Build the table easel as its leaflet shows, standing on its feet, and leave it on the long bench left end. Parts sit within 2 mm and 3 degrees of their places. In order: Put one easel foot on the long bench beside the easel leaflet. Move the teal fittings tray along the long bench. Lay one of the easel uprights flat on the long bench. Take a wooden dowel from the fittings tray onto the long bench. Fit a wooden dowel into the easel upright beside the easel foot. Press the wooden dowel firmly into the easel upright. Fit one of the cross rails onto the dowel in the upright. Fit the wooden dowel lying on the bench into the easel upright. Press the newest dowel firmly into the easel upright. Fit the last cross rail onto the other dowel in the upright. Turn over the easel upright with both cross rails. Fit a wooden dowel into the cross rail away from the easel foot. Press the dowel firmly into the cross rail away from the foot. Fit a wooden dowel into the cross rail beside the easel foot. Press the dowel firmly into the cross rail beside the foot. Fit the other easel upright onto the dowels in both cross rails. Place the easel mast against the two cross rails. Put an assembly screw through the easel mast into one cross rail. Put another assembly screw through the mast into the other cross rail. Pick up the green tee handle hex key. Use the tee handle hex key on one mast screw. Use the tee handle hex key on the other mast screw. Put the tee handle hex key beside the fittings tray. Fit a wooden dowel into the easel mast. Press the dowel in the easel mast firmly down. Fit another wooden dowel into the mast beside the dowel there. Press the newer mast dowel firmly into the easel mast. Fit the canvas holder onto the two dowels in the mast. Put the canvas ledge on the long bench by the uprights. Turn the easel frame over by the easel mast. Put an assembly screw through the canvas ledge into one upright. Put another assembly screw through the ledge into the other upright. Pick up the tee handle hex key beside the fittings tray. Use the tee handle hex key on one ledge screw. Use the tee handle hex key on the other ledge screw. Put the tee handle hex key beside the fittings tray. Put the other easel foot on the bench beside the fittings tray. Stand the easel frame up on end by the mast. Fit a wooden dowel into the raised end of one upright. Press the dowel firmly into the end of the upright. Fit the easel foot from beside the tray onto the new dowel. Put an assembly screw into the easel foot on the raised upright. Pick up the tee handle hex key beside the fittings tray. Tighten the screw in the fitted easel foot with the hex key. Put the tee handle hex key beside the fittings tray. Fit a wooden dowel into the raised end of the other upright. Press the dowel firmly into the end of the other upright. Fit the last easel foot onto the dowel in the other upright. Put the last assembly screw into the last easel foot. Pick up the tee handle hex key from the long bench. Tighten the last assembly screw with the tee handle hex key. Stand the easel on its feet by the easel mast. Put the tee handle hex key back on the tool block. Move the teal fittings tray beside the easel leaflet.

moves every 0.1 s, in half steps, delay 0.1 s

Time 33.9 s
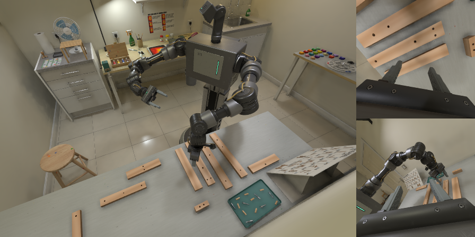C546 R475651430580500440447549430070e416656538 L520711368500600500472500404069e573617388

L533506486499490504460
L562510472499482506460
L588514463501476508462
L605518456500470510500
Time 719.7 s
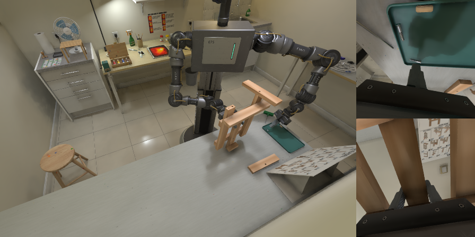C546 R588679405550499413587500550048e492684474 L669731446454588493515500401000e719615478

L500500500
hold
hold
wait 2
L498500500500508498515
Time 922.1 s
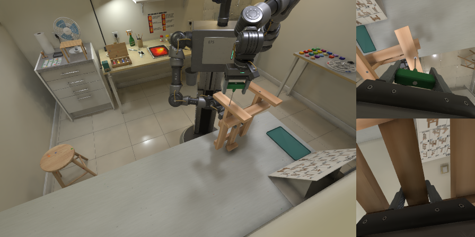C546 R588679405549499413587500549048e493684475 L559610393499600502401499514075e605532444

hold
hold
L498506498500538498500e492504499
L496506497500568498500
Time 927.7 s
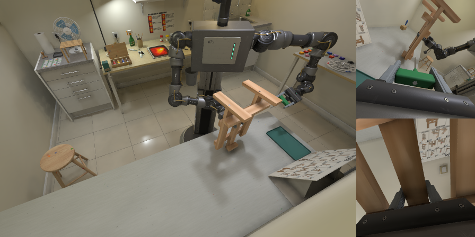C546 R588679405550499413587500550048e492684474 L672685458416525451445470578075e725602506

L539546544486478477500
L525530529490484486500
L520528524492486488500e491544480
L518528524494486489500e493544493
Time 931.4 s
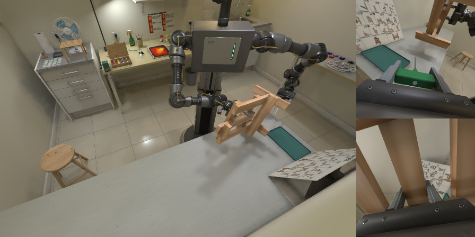C546 R597668406559502420473595482048e494668452 L685701472441534427422499563075e723619505

R511492504461496550500e510478477
R511494504461494550500e508478477
R513494504459494550500e508476477
R511494504459494550500e510476477
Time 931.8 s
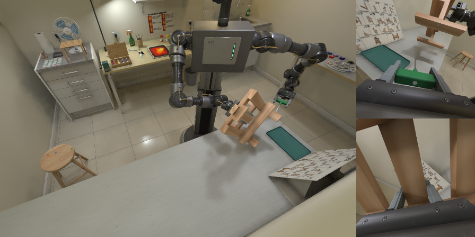C546 R600668406562502422438563453048e497663446 L686701473441534427422499563075e723619505

R513494504459496550500e514476480
R518496503461496548500e518478481
R526502505462494544500e525482486
R541516509472496532500e539496497
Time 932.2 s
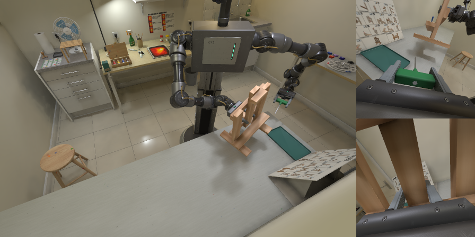C546 R603669406564502423424519438048e501658443 L685701473441535427422499563075e723619505

R559530511480498521500e557508510
R579544514492498511500e577522526
R587554513e583526535
R575562513502500500500e574530542
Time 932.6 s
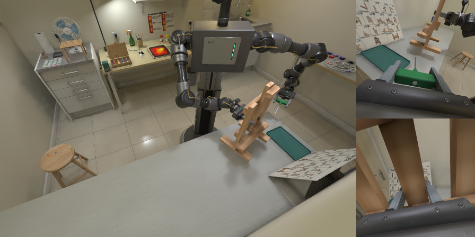C546 R616677408565501424424500435048e514662447 L685701472441535427422499563075e723619505

R553560511e558528541
R525550507e533520530
R507532505
R497514504
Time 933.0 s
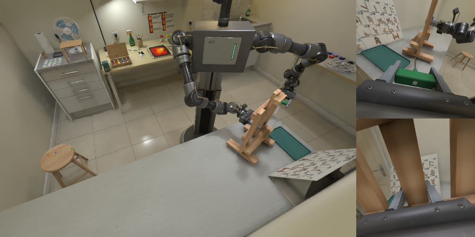C546 R626688409565501424424500435048e523666453 L686701473441534427422499563075e723619505

hold
hold
R500492502
hold
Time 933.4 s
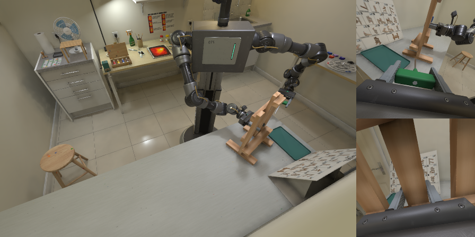C546 R626690409565502424424500435048e523667454 L686701473441534427422499563075e723619505

hold
hold
R497496504498498498500
R497498506496498497500
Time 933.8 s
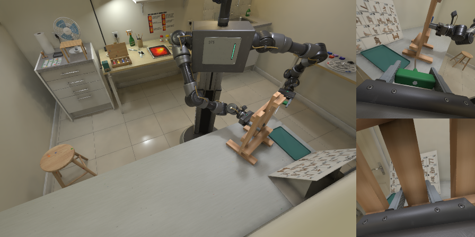C546 R626690409565502424424500435048e523667454 L685701472441534427422499563075e723619505

R497502508
R497502508
R499500506
R497498504498500498500
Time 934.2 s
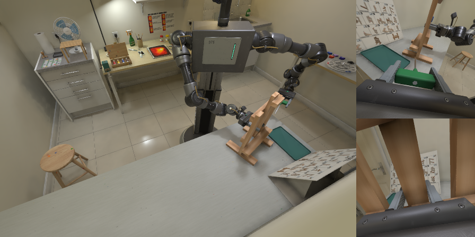C546 R626692410566501425425500434048e523668455 L686701473441534427422499563075e723619505

hold
hold
R498500502500500498522
hold
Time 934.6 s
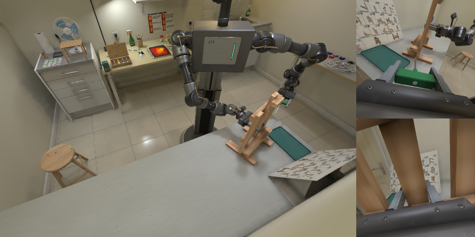C546 R626692410566501425425500434050e523668455 L685701473441534427422499563075e723619505

hold
hold
hold
hold
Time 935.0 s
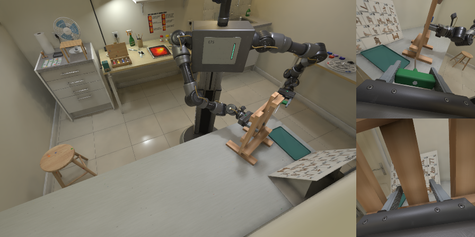C546 R626692410566500425425501434070e523668456 L685701473441534427422499563075e723619505

hold
hold
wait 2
R498502498
hold
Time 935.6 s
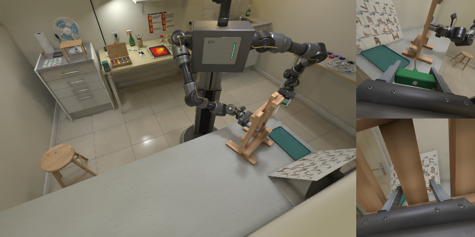C546 R626692410566500425425501434070e523668456 L685701473441534427422499563075e723619505

hold
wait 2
R500500502
R495500507
R487500516
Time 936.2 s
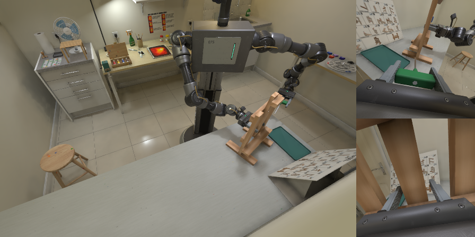C546 R625692410566500425425501434070e523668456 L685701473441534427422499563075e723619505

R474500530
R464500542e464524518
R454502551e457530523
R452500554
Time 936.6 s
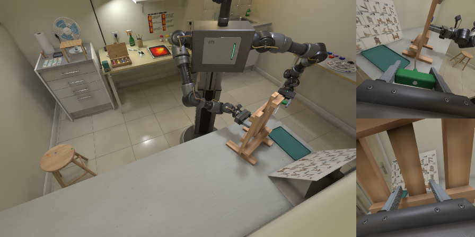C546 R619693418566501425425501434070e516672458 L685701473441534427422499563075e723619505

R452500554
R459500550e460530533
R469500537e466526532
R480500523
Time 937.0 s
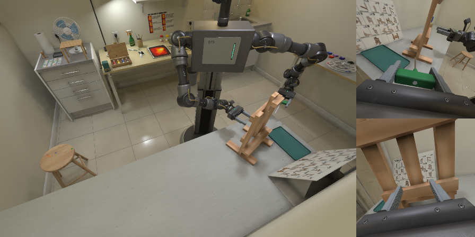C546 R611693427566501425425501434070e510676461 L685701473441534427422499563075e723619505

R490498510498500500500
hold
R500500500
hold
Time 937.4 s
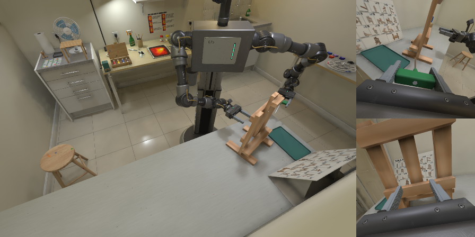C546 R609693429566500425425500434070e507678464 L685701473441534427422499563075e723619505

hold
B498500500
B491500500
B482500500
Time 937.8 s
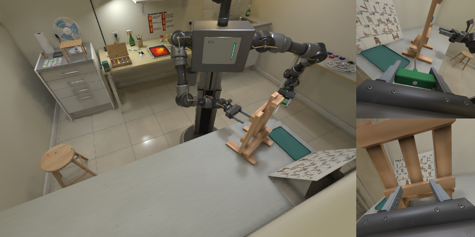C546 R609693429566500424424500434070e508678464 L685701473441535427422499563075e723619505

L499498506498500500500 B473500501
B464500502
B456500503
B449500503
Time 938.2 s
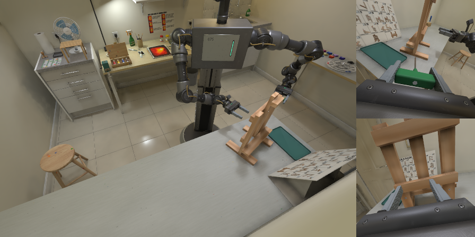C546 R610693442565500424424500435070e508678476 L686701486440534427423500563075e723619516

B443500502
B437500501
B434500501
B433500501
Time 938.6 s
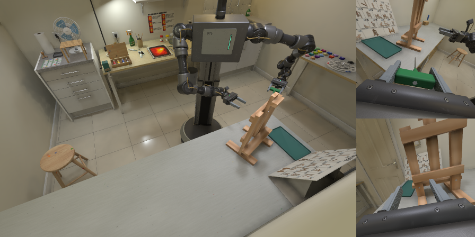C546 R613692472566500425425500434070e511678507 L689701516441534427422500563075e726619548

B431500501
B433500500
B434500500
B438500500
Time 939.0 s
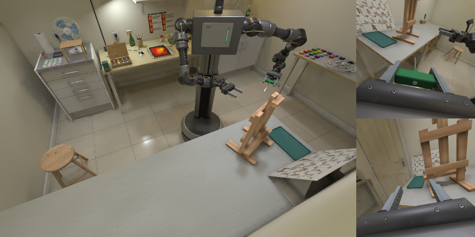C546 R615692498566500425425500434070e513678530 L690701543441534427422500563075e727619571

B442500501
B447500501
B454500500
B462500500
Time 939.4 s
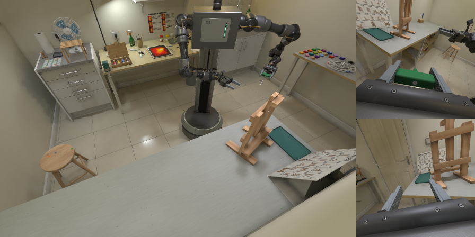C546 R617692526566500425425500434070e515678560 L692701570441534427422500563075e730619602

B471500500
B480500500
B489500500
B496500497
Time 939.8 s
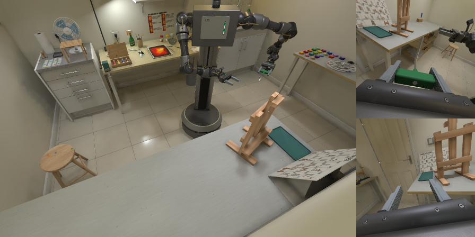C546 R618692535566500425425500434070e516678570 L693701580441534427422500562075e730619612

B500500488
B501500476
B501500464
R496500499 L498498498 B500500454
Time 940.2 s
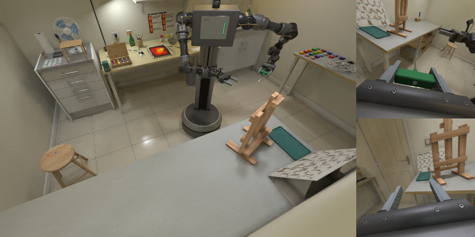C546 R613693533563500422422500437070e514678571 L691701574438534429425500566075e729619607

B500500445
B500500437
L498500500 B500500431
R498500500 B500500428
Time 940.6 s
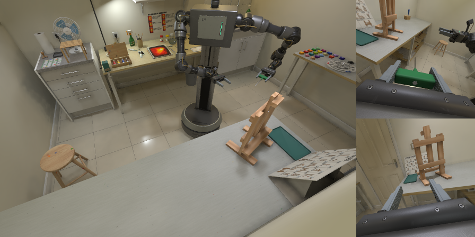C546 R594693528548500412412500452070e504678582 L678701554427534441438500578075e723619582

L498498500 B500500425
B500500421
R498500502 B500500423
B501500427
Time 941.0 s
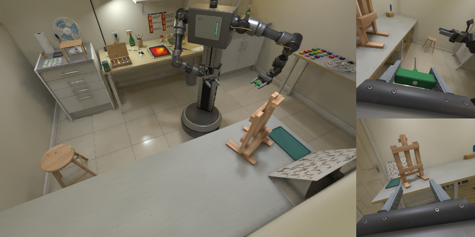C546 R566693526524500403403500476070e491678604 L653701530414534463460500592075e701619541

B501500431
B500500436
L500500502 B500500444
R502498502 B500500453
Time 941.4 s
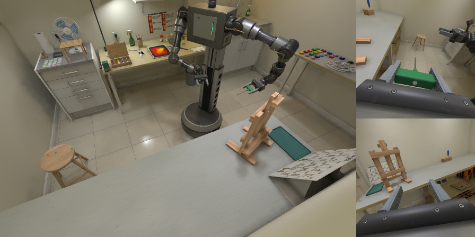C546 R546693529506500400400500494070e488678617 L633701517409534478477500597075e685619523

B500500464
L502500500 B500500475
L504500501 B500500486
R504500499 B501500495
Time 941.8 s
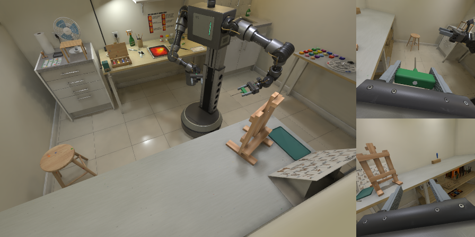C546 R536693533496500400400500504070e486678628 L621701512407534488487500599075e671619510

B504500500
B508500501
R496500499 B513500501
B517500500
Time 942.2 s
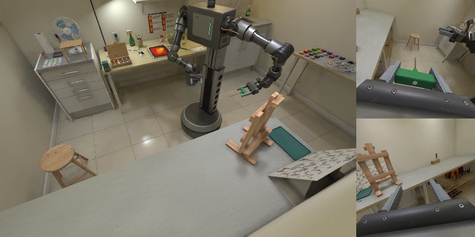C546 R534692530496500400400500504070e484678626 L619701510407534488487500599075e668619508

B522500500
B526500499
B530500499
B535500499
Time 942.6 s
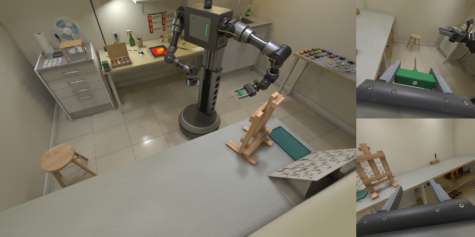C546 R526692523496500400400500504070e476678618 L611701502407534488487500599075e660619500

B539500500
B542500500
B546500500
B550500500
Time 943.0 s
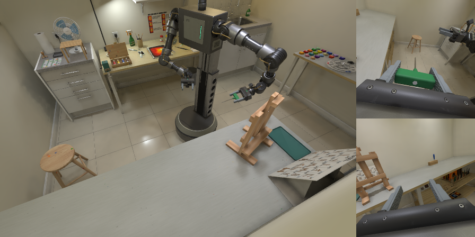C546 R512692510496500400400500504070e462678606 L597701490407534488487500599075e646619488

B553500500
B556500500
B559500501
B562500501
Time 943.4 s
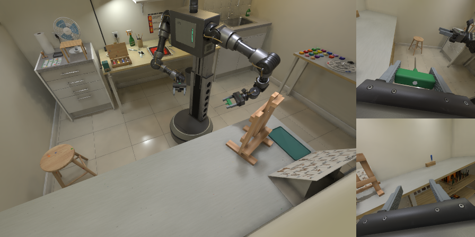C546 R496692496496500400400500504070e449678594 L582701476407534488487500599075e633619476

B564500500
B567500500
B569500501
B570500501
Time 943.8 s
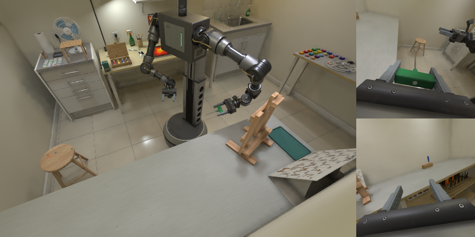C546 R475692477496500400400500504070e428678575 L561701456407534487487500599075e613619457

B571500500
L502498502 B573500500
B574500500
B575500500
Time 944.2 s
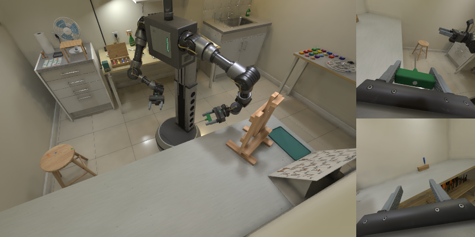C546 R452692455496500400400500504070e405678553 L538701435407534487486500599075e590619436

B574500501
B575500501
B574500500
B575500500
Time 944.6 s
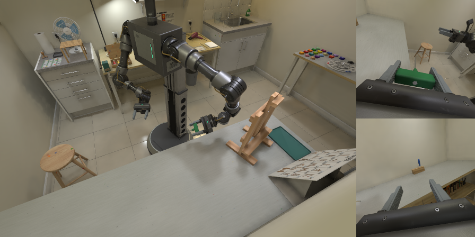C546 R428693433496500400400500504070e381678531 L514701413407534487486500599075e566619414

B574500501
B572500501
B571500500
B569500500
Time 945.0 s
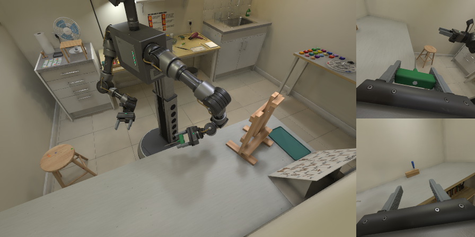C546 R402693408496500400400500504070e351678504 L487701388407534487486500599075e536619387

B567500500
B565500500
B564500500
B562500501
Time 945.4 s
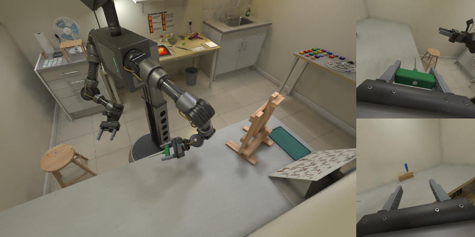C546 R380692389496500400400500504070e330678484 L466701369407534487486500599075e515619367

B558500501
B554500500
B552500500
B548500500
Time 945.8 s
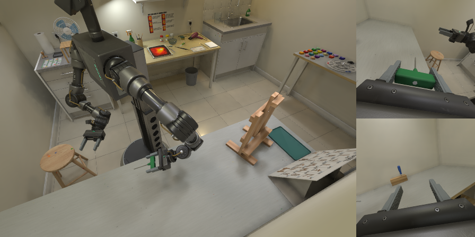C546 R363693372497500400400500503070e312678467 L448701352407534487486500599075e497619350

B544500500
B541500500
B537500501
B533500501
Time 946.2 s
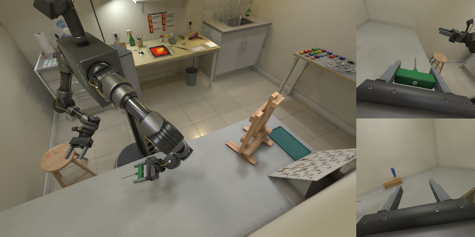C546 R349693359497500400400500503070e299678455 L435701340407534487486500599075e484619338

B529500500
B524500500
B520500500
B515500500
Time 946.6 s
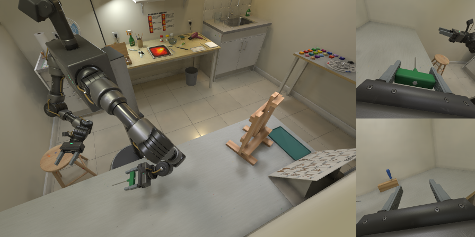C546 R341693352497500400400500503070e291678447 L427701332407534487486500599075e476619331

B511500500
B506500500
hold
hold
